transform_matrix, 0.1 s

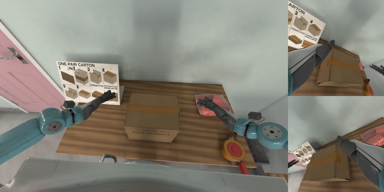R 343 -210 1105, 3 94 -33, 91 -16 -38, 30, tips 56 104 74, 27 144 96, 4 153 102. L 341 144 1118, 3 -94 -33, -92 -15 36, 30, tips 55 -104 74, 27 -143 97, 4 -153 102. Base. Head 4 54. Camera 92 5 1568, 59 4 -81, 7 -100 0
right matrix: 0.415 0.909 0.027 0.343 0.293 -0.162 0.942 -0.210 0.861 -0.383 -0.334 1.105; gripper: 0.030; thumb: 0.056 0.104 0.074; index: 0.027 0.144 0.096; middle: 0.004 0.153 0.102
left matrix: 0.388 -0.921 0.031 0.341 -0.292 -0.155 -0.944 0.144 0.874 0.357 -0.329 1.118; gripper: 0.030; thumb: 0.055 -0.104 0.074; index: 0.027 -0.143 0.097; middle: 0.004 -0.153 0.102
base: 0.000 0.000 0.000
head: 0.070 0.942

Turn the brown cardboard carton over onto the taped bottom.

right matrix: 0.477 0.873 0.106 0.337 0.150 -0.200 0.968 -0.197 0.866 -0.446 -0.227 1.097; gripper: 0.029; index: 0.026 0.143 0.097
left matrix: 0.463 -0.881 0.101 0.337 -0.157 -0.193 -0.968 0.147 0.872 0.432 -0.228 1.104; middle: 0.004 -0.154 0.102
head: 0.068 0.943
